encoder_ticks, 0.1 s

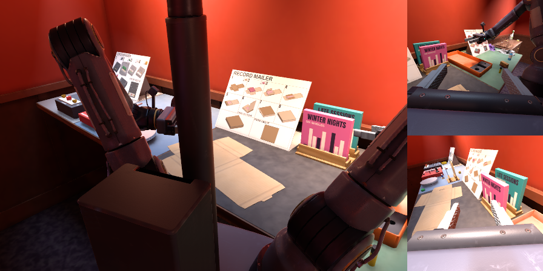R joints 29 23 -3 104 75 65 49, 525 -261 229, 62 75 -22, 76 -65 -6, 62. L joints 42 6 4 127 60 87 38, 336 186 275, 29 -95 -7, -96 -30 1, 110. Torso joints 530. Base. Camera -380 -201 623, 80 42 -43, 44 -90 -6
2381,2310,2018,3235,2901,2786,2602,62,2523,2119,2090,3487,2730,3042,2484,110,530,0,0,2048

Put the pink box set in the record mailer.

2344,2430,2023,3051,2813,2819,2673,57,2523,2119,2090,3487,2730,3043,2484,110,530,0,0,2048
